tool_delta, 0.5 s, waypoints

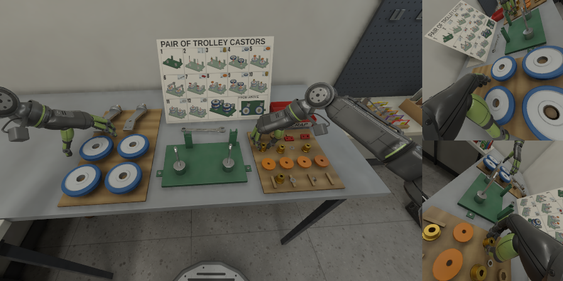R 178 465 395, -2 100 0, -99 -2 10, 14, tips 15 30 124, 24 59 126, 7 60 125, -10 40 60, -21 40 55. L -371 426 369, -1 100 1, -78 0 -63, 96, tips 15 19 119, 21 -113 120, 4 -113 121, -13 -114 118, -28 -111 98. Base. Head 0 48. Camera 488, 0 75 67, 100 0 0

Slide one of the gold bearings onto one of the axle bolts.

R501504482500500501487t501512497i499494498m500494498r500500498l500501497 L500500500t500500500i500500500m500500500r500499499l500500500 B500501500 E501499
